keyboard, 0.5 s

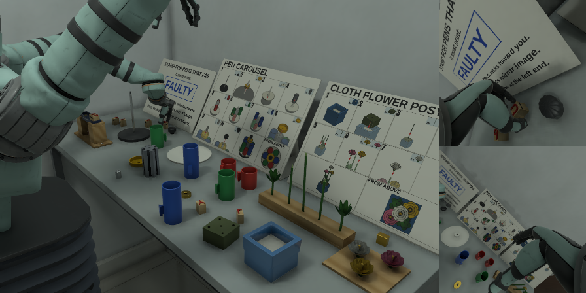R -103 98 948, 0 100 0, 79 0 61, 81, tips 13 -10 103, 18 89 104, 3 89 105. L -213 508 1424, -16 99 6, -33 0 -94, 22, tips 12 -16 104, 13 -63 106, 5 -37 62. Base. Camera 530, 0 39 92, 100 1 0

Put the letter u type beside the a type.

L> a1 x13 thumb 0 -7 0 index 0 9 0
